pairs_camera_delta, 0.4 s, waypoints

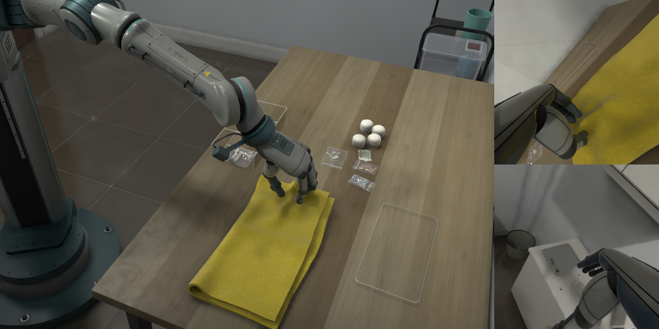R -617 -168 675, -1 77 63, 4 63 -77, 93, tips 15 -10 122, 21 103 119, 4 105 123, -13 105 119, -28 101 98. L 84 57 932, 9 70 71, -92 -22 33, 23, tips 15 -30 121, 20 -68 123, 4 -67 123, -13 -68 121, -29 -69 108. Camera 658, 1 -77 -63

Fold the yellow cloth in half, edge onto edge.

R: position x=+0 y=+0 z=+0 | L: position x=+0 y=-3 z=-2 grip=+12 thumb thumb_x=-1 thumb_y=+9 thumb_z=+0 index index_x=+1 index_y=-3 index_z=+0 middle middle_x=+0 middle_y=-4 middle_z=+0 ring ring_x=+1 ring_y=-3 ring_z=-1 little little_x=+1 little_y=-5 little_z=+0
